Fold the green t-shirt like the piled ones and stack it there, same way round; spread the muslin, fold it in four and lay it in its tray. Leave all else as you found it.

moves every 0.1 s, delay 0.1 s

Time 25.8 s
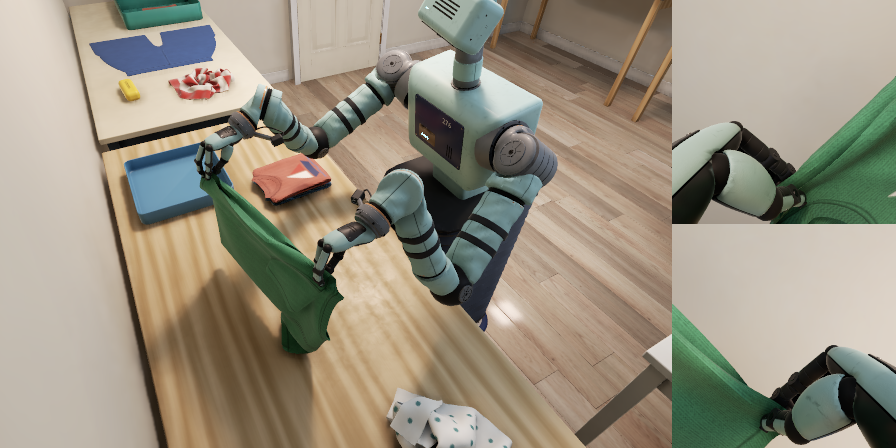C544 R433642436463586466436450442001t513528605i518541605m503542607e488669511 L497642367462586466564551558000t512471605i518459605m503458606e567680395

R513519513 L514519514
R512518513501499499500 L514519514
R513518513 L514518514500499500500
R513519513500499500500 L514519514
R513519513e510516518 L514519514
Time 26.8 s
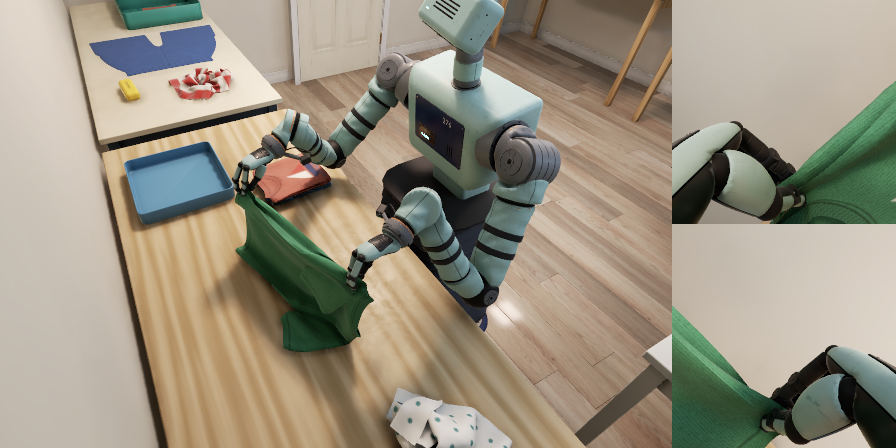C544 R447664449463586465437450441001t513528605i518541605m503542607e501689528 L512664382463586465562551560000t512471605i518458605m503458606e590696405

R514519513 L514519512
R514519513 L514519512
R514519512 L514519513
R514519512 L513518512e522508520
R514519513 L509512508e507514548
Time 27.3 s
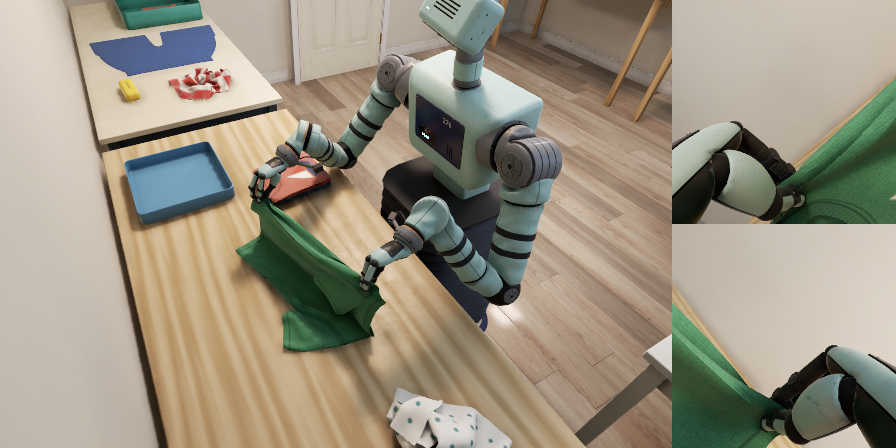C544 R454675456463586465438449441001t513528605i518541605m503542607e510696539 L519675389463586465562551560000t512471605i518458605m503458606e605700412

R513517513 L504505504500500499500e496511544
R508510509 Le496503518
hold
hold
hold
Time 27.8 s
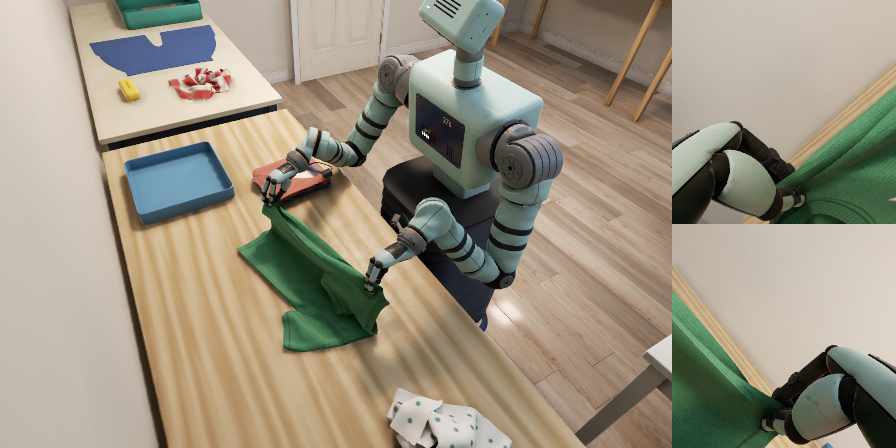C544 R458682461464586465437450440001t513528605i518541605m503542607e515698544 L521678390464587465563550560000t512471605i518459605m503458606e604703424

hold
hold
hold
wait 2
R500500500 L501499500
Re501495503 Le506495499
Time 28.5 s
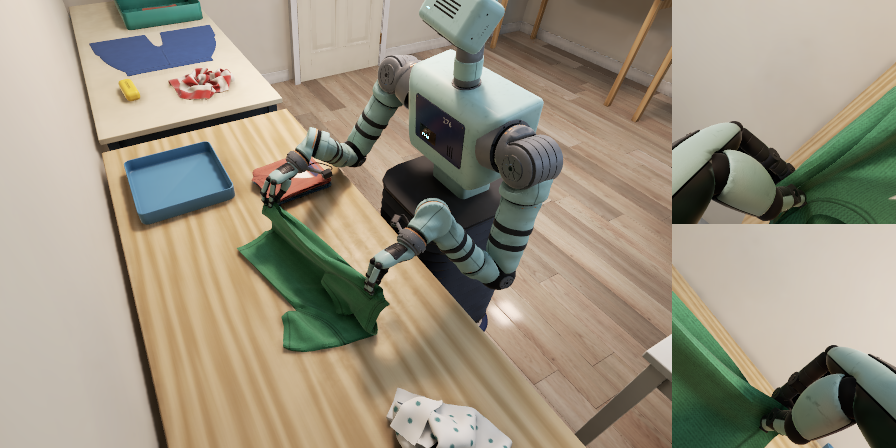C544 R458682460464586465437450440001t513528605i518541605m503542607e515698544 L521678390464587465563550560000t512471605i518458605m503458606e604703424

Re504489505 L501500501e512489499
R502499501e506485507 Le516483499
Re507483508 Le516481499
R501499501e507481507 L501499500e515480499
Re507482506 L501499500e514480500
